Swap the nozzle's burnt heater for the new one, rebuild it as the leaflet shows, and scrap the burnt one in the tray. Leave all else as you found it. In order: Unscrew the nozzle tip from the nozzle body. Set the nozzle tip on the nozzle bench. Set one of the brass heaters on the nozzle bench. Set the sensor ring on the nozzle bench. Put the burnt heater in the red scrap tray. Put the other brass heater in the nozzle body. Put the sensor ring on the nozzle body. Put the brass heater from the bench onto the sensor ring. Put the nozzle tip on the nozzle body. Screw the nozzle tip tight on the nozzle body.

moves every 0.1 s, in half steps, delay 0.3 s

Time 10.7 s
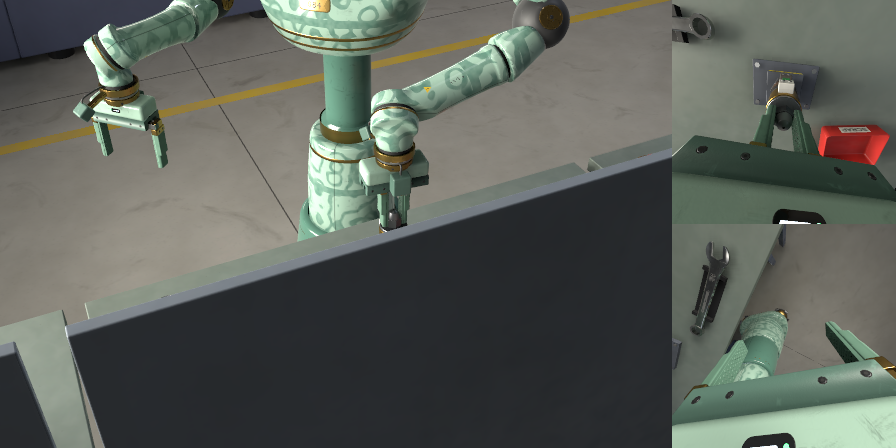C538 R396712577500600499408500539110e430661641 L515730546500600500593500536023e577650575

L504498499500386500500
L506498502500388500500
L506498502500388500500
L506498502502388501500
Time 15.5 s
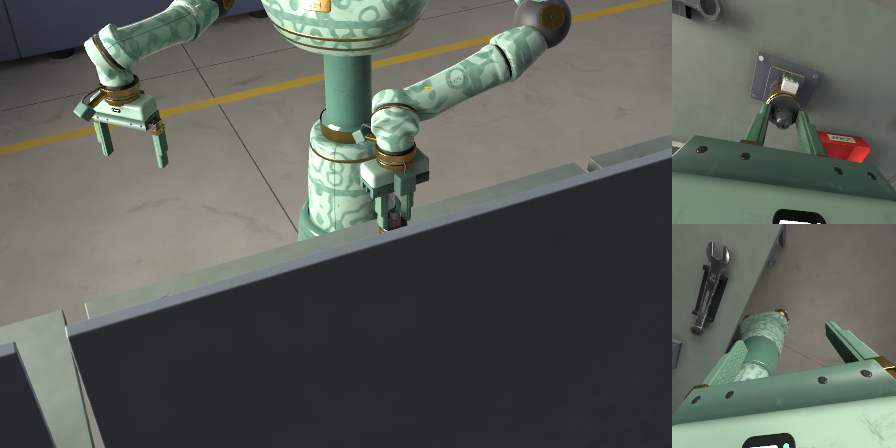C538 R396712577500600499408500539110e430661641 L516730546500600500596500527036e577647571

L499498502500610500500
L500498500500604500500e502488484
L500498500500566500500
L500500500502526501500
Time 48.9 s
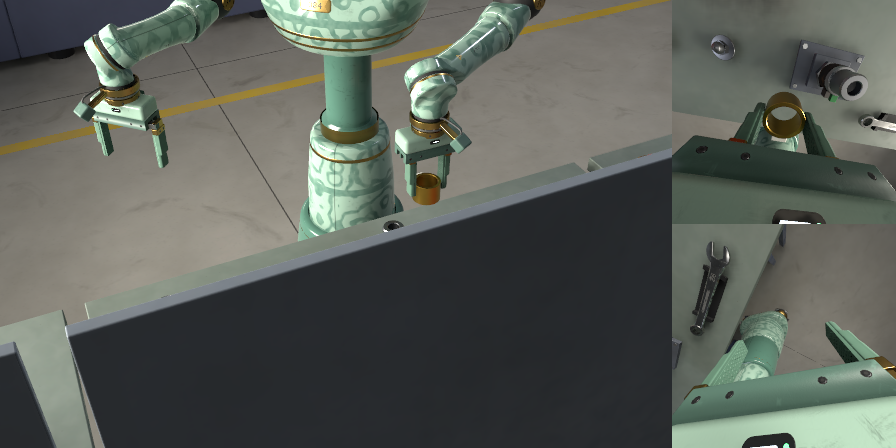C538 R396712577500600499408500539110e431662641 L533729567500600500407500463051e577658620

L534582546e512492501
L521590530
L511590513
L501580502
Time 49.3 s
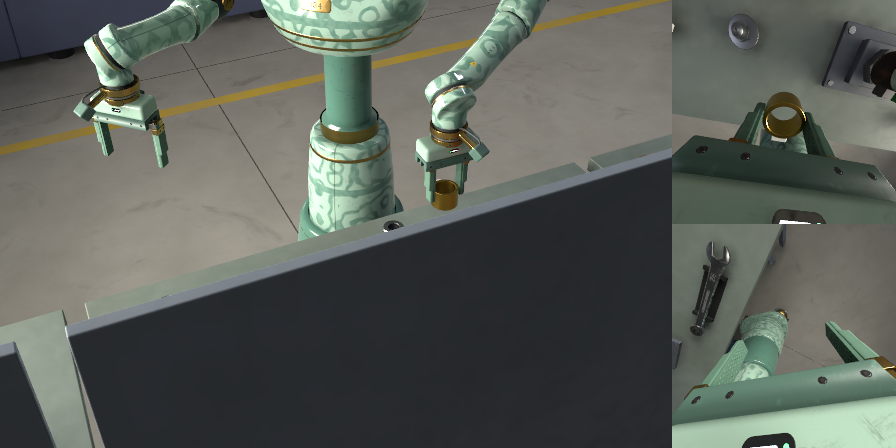C538 R396712577500600499408500539110e430662641 L543743580500600500407500463051e585654627

L498554499
L500530500500500500521
hold
L499502502
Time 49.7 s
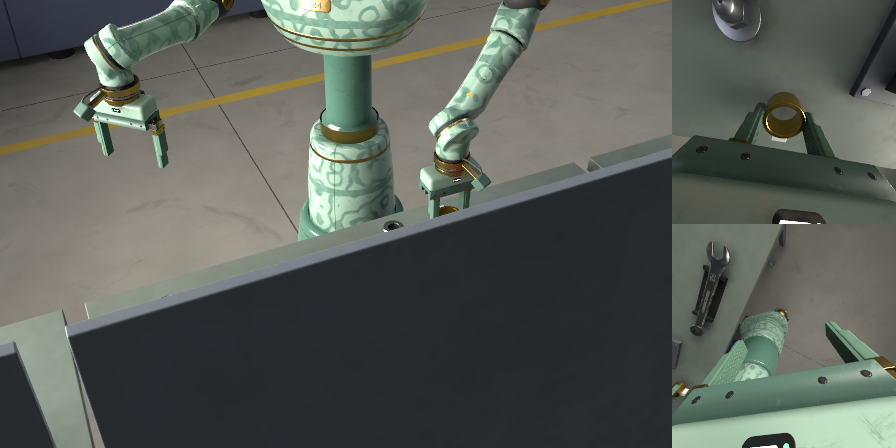C538 R396712577500600499408500539110e430661641 L545763582500600500407500463051e579657622

hold
hold
hold
L500454500
L499410498
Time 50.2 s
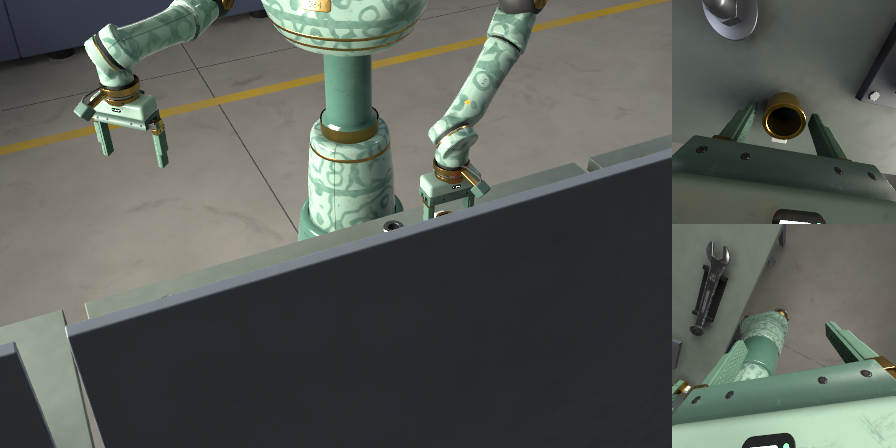C538 R396712577500600499408500539110e430661641 L545764583500600500407500463072e578658621

L489394485
L477400469500500500497e519490507
L460414448
L449428433
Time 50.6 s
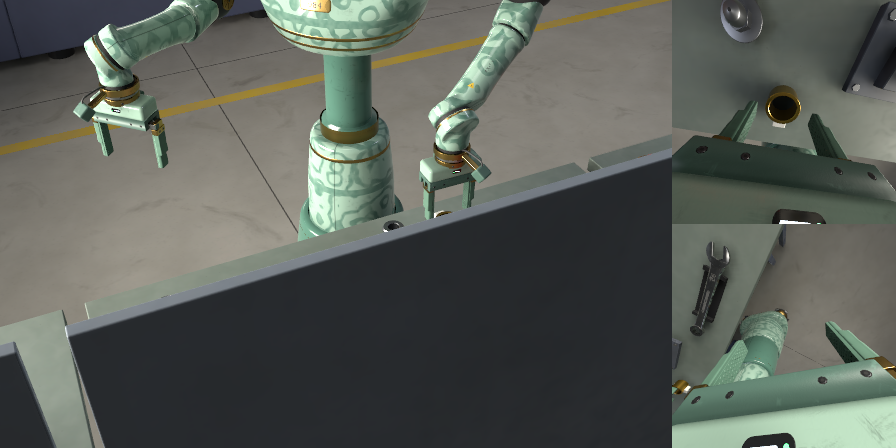C538 R396712577500600499408500539110e430661641 L545752582500600500407500463072e583655625

L443436425
L439442422
L436456419
L433474417
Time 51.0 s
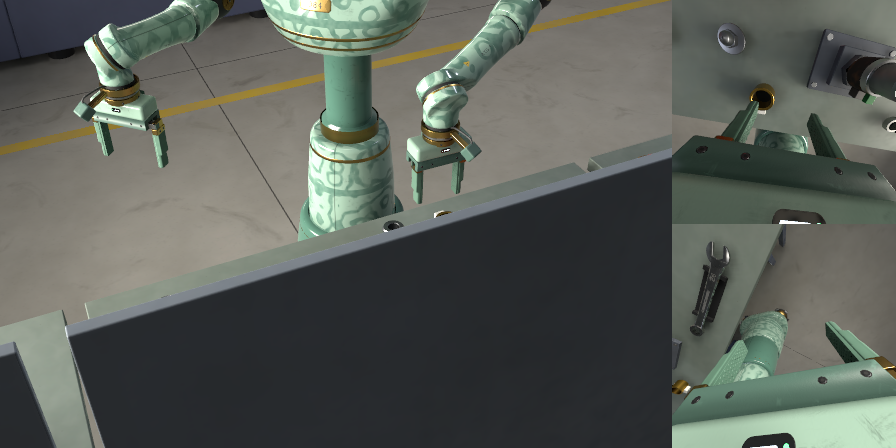C538 R396712577500600499408500539110e430662641 L535734569500600500407500464069e580657622

L433492417e431518422
L438512422
L462544449
L483570479
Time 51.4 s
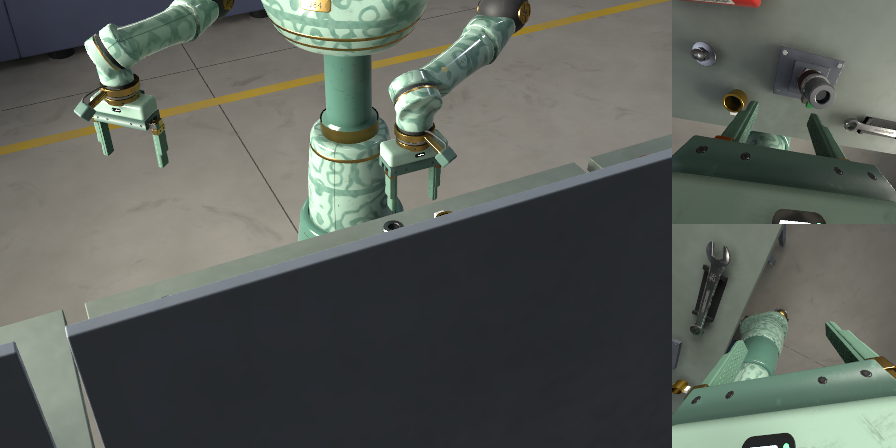C538 R396712577500600499408500539110e430662641 L521728552500600500407500463069e565662608

L498574499
L501560502
L503534503
L502512501
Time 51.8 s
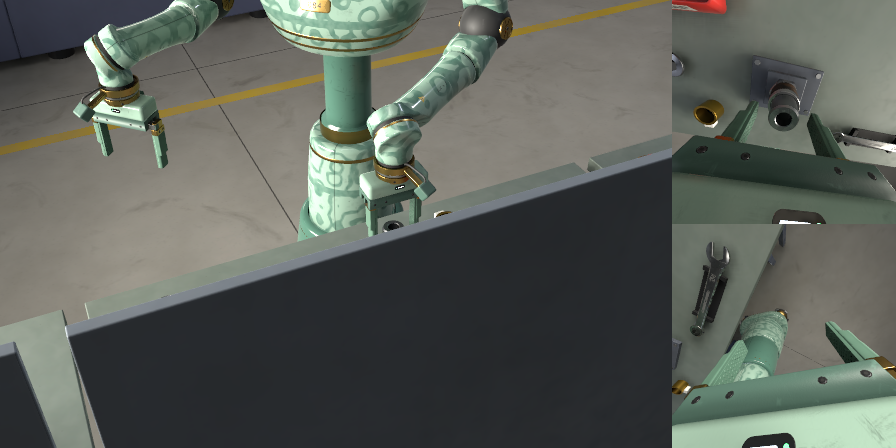C538 R396712577500600499408500539110e430662641 L515740545500600501407501463069e558662599

hold
L501500502500500500468
hold
hold
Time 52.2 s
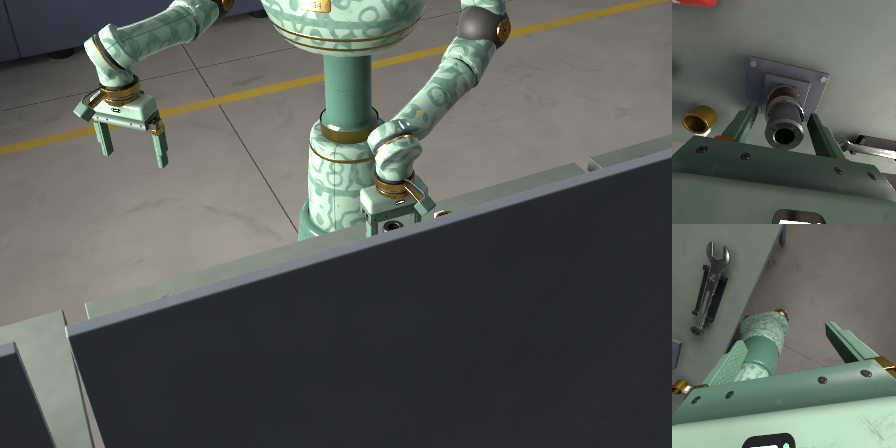C538 R396712577500600499408500539110e430662641 L516744545500600500407500463069e557662598

L502500501
hold
hold
L502462501
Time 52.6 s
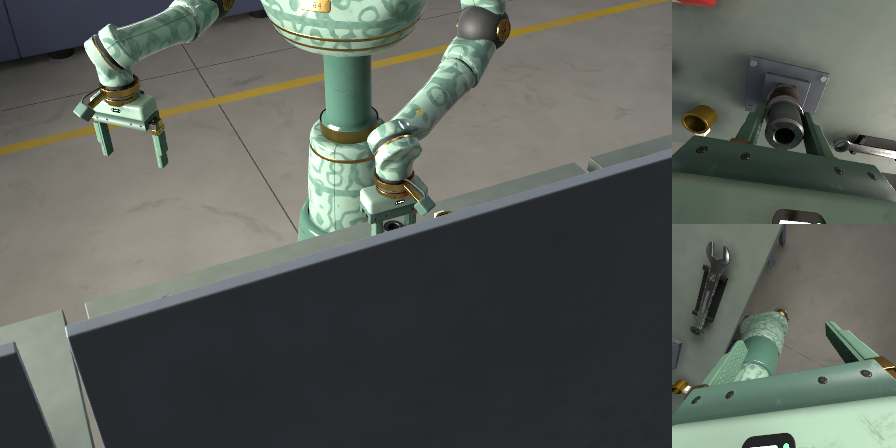C538 R396712577500600499408500539110e430662641 L516744545500600500407500463049e557662598

L504424501
L518412503e527500523
L538424504
L577456507
L600490511
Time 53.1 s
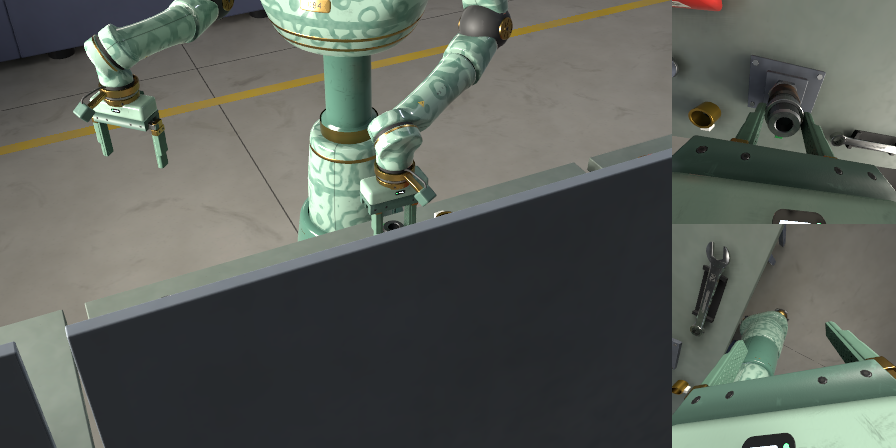C538 R396712577500600499408500539110e430662641 L516737545500600500407500463049e559663600

L608526513
L600548513
L584570509
L570586508
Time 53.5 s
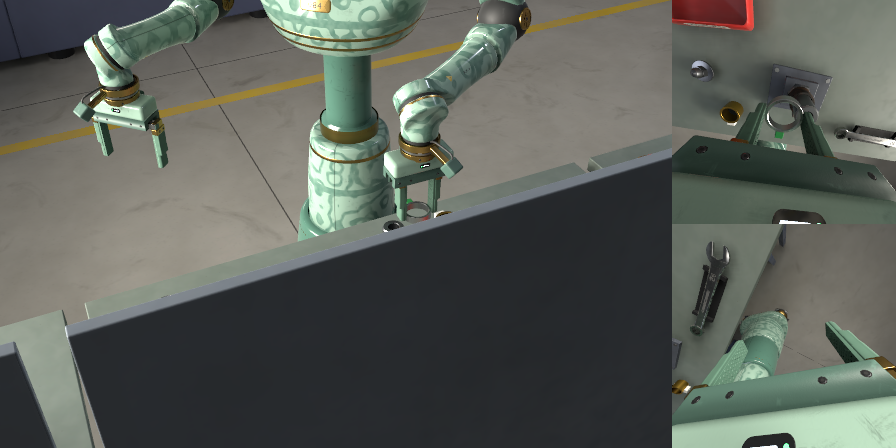C538 R396712577500600499408500539110e430662641 L529727547500600500407500463049e570661606

L550598507
L534604505
L516604502
L504596501
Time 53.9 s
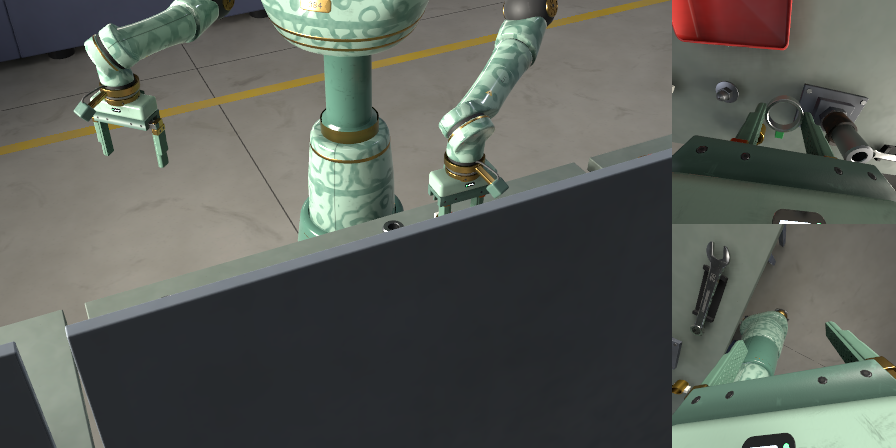C538 R396712577500600499408500539110e431662641 L547741549500600501407500463049e580658607

L498566501
L496534501498500499521
L498512501
hold
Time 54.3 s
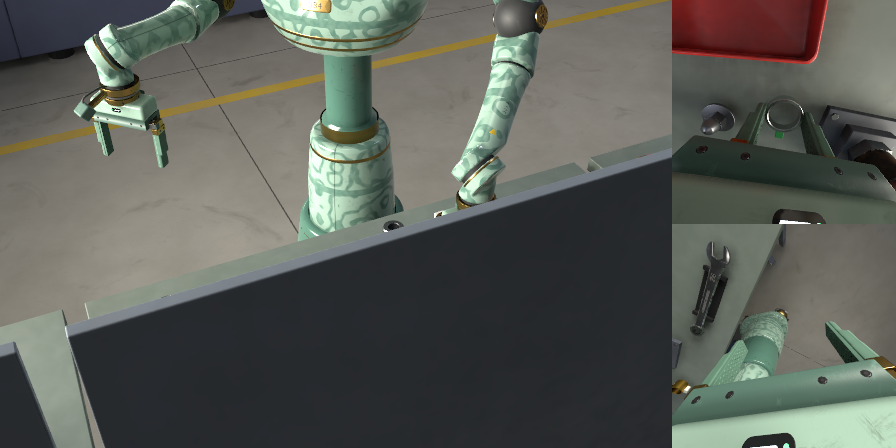C538 R396712577500600499408500539110e431662641 L552765549500600501407500463049e570660598

hold
hold
hold
L500454500
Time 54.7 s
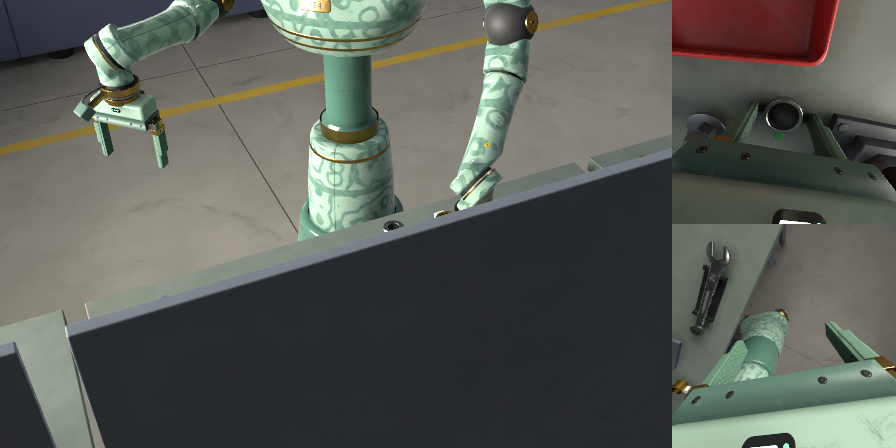C538 R396712577500600499408500539110e431662641 L552767549500600500407500463070e569660597

L498406499
L492384500496500499500
L480388497492500498503e542486544
L461394492483500494500e519494538
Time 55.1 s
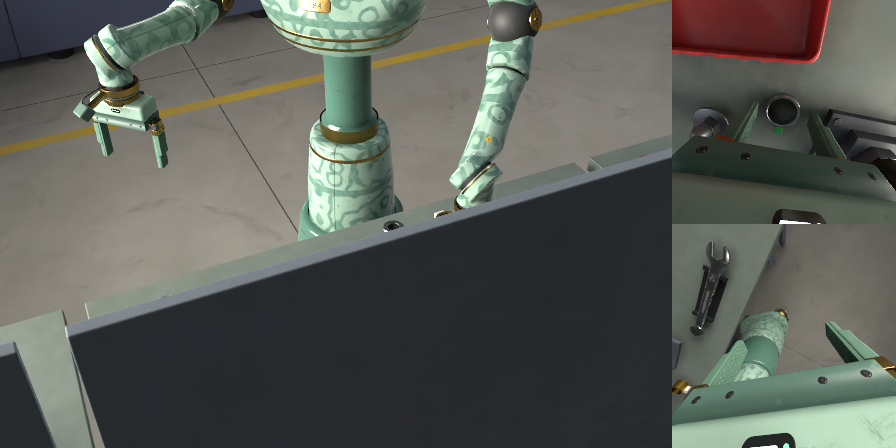C538 R396712577500600499408500539110e430662641 L551758549500600500407500463070e575659603

L441404489476500490500
L421420488472500489500
L408436487470500488500
L396460486469500486500
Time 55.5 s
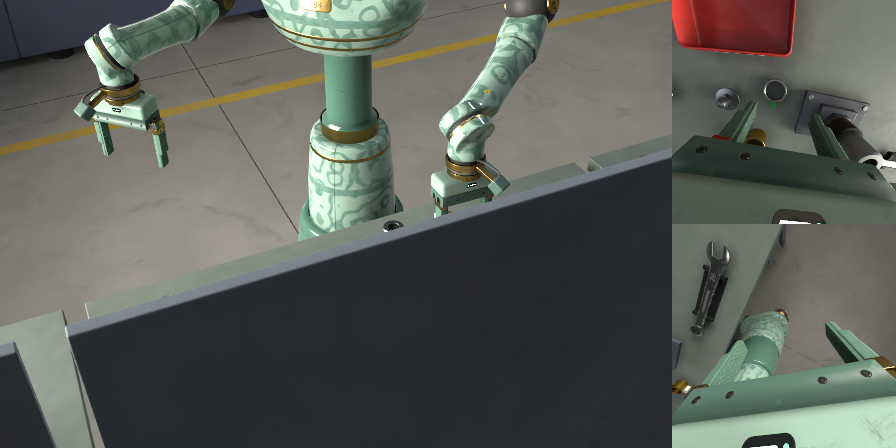C538 R396712577500600499408500539110e430662641 L546738548503600491407500463073e580658610

L394484485468500488500e421520500
L412520488475500492500e438512486
L442554493485500494500e455508476
L472578497492500498500e471504470
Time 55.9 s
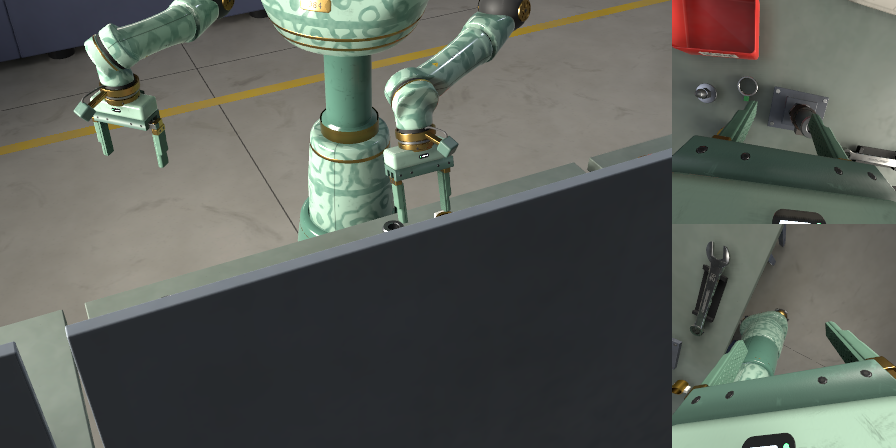C538 R396712577500600499408500539110e431662641 L524727545513594467407500463073e565662615

L492588500e481502468
L499580502
L501564502
L499536502
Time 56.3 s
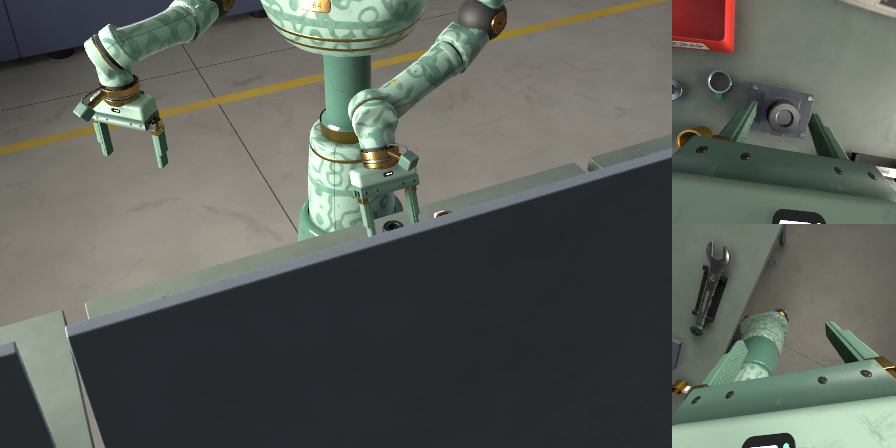C538 R396712577500600499408500539110e430662641 L516742544516591461407500463073e558663609

hold
hold
L502500501500500500467
L502500501
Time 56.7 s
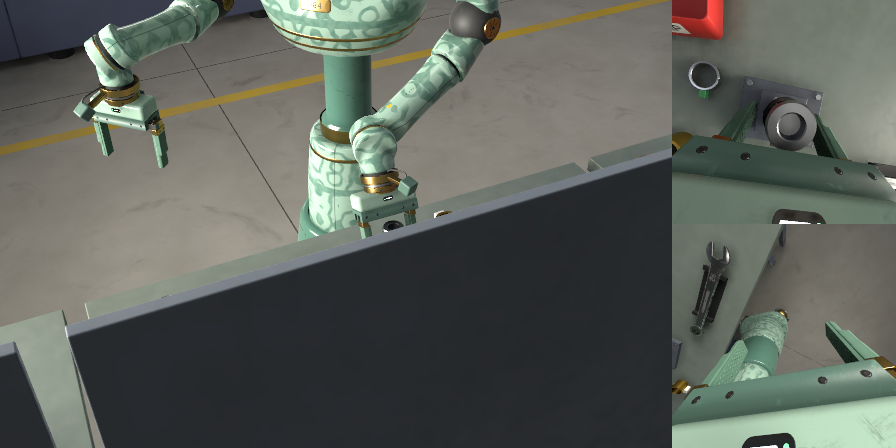C538 R396712577500600499408500539110e430662641 L516750544516591461407500463073e555663606

hold
hold
hold
hold
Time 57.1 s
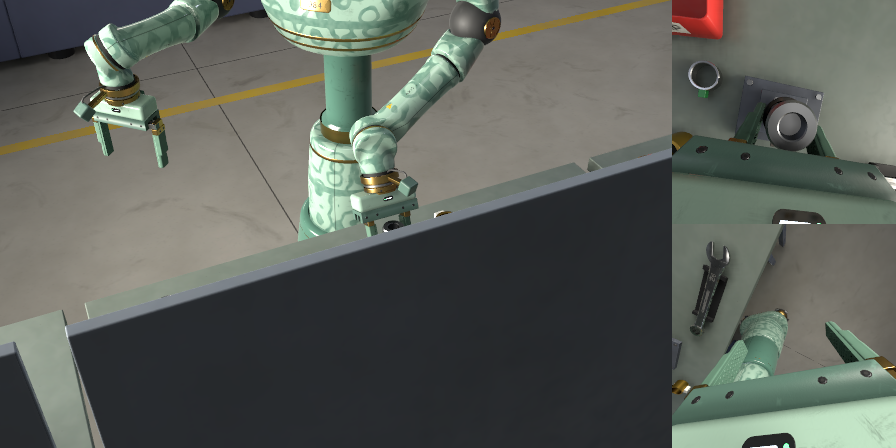C538 R396712577500600499408500539110e430662641 L516750544516591461407500463051e555663606

L500464500
L500428500
L502410501e525498531
L504410501e518498525
L509412498
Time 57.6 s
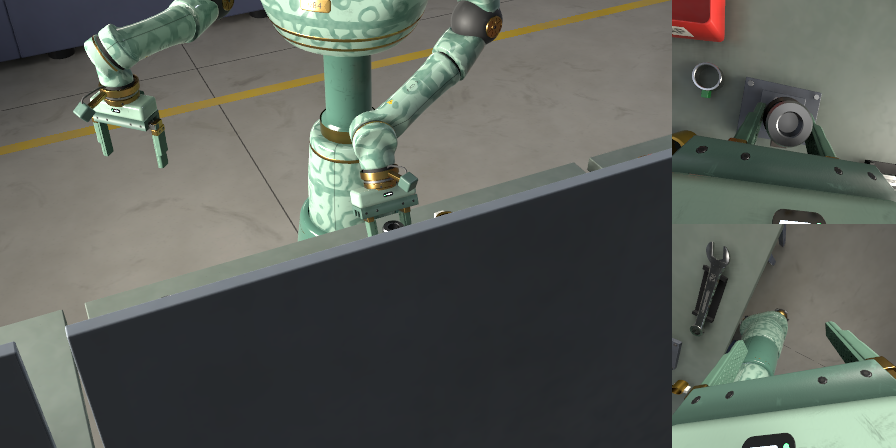C538 R396712577500600499408500539110e430662641 L516743544515591461407500463051e557663609

L520420495
L553446485
L585478476
L603500471e580484488
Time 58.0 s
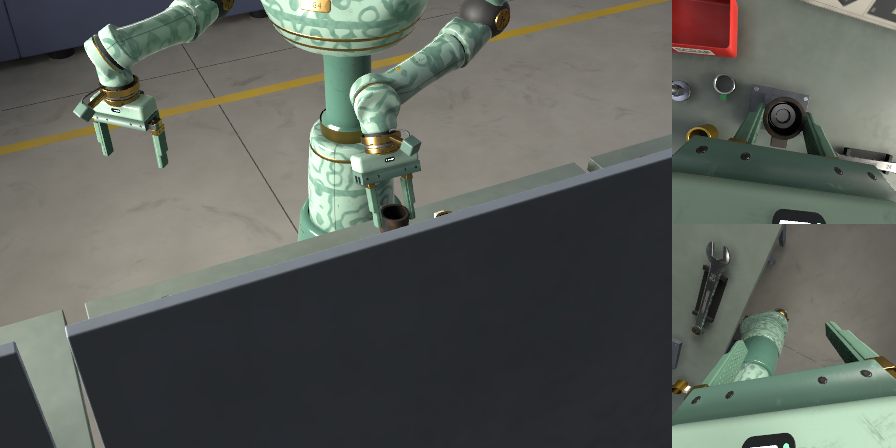C538 R396712577500600499408500539110e430662641 L517727544515591461407499463051e560663614

L605510469500502500500
L603520471
L598528472
L596532473e560472476
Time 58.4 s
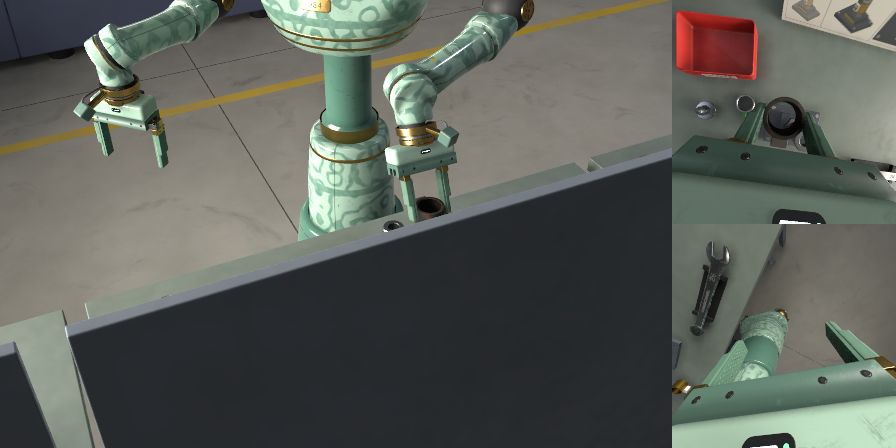C538 R396712577500600499408500539110e430662641 L534723539515591460407500463051e571661615

L595536475e556470473
L596536473
L596536473
L596536473
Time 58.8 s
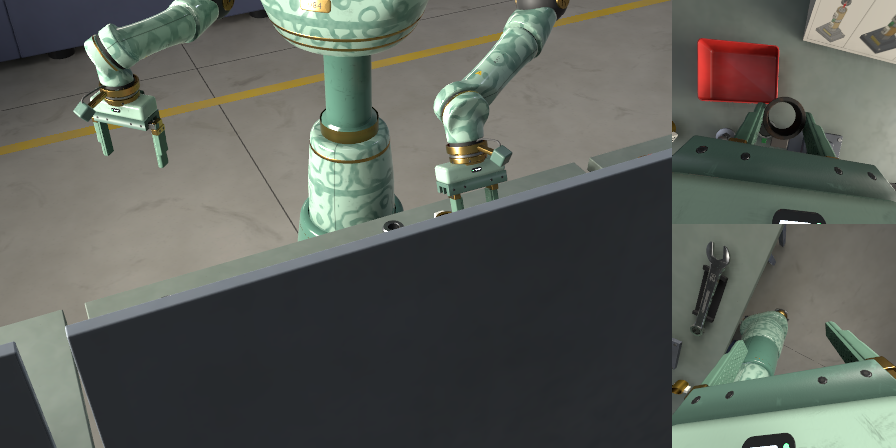C538 R396712577500600499408500539110e430662641 L557731533515591461407500464051e588654609

L591538476
L566540484
L539538492501502498500
L517526496
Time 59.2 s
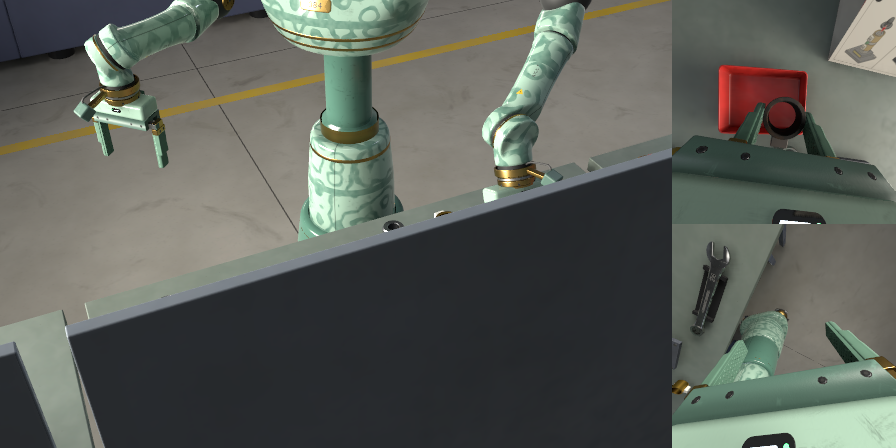C538 R396712577500600499408500539110e430662641 L577739527515591460407500464051e595649603

L506514500
L502506501
hold
hold
